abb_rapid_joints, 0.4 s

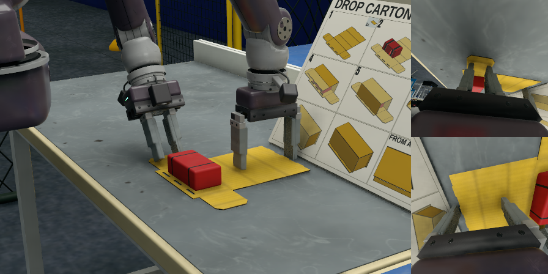R joints -20 68 11 62 1 40 -72, 531 -20 15, -3 0 -100, -100 -1 3, 94. L joints 1 26 71 68 66 34 -152, 392 83 19, 1 -50 -86, 100 1 1, 27. Torso joints 773. Base. Camera -74 -965 416, 44 84 -31, 88 -47 -3
T_ROB_R: MoveAbsJ [-19.5,68.3,11.0,62.4,0.6,39.7,-71.6], vmax, fine, tool0;
T_ROB_R: g_MoveTo 94.0;
T_ROB_L: MoveAbsJ [1.0,26.3,70.7,67.6,65.6,33.5,-152.0], vmax, fine, tool0;
T_ROB_L: g_MoveTo 26.7;
Set_torso [772.6];
Set_base [0.0,0.0,0.0];

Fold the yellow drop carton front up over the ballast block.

T_ROB_R: MoveAbsJ [-19.7,68.2,11.2,62.7,0.7,39.3,-71.5], vmax, fine, tool0;
T_ROB_L: MoveAbsJ [0.9,26.8,70.9,67.1,66.0,33.2,-152.3], vmax, fine, tool0;
T_ROB_L: g_MoveTo 26.5;
